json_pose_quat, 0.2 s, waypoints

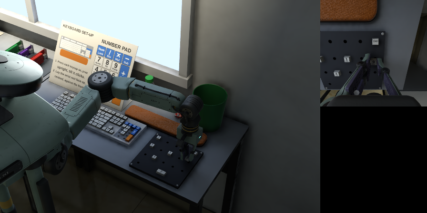R 685 -245 849, 0 0 -100, 17 -99 0, 16. Base. Camera -333 -977 2169, 57 50 -65, 66 -75 1
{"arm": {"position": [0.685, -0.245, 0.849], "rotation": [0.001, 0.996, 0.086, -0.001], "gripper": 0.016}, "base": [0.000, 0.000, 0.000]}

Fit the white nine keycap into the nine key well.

{"arm": {"position": [0.682, -0.209, 0.861], "rotation": [0.001, 0.996, 0.087, -0.002], "gripper": 0.011}}
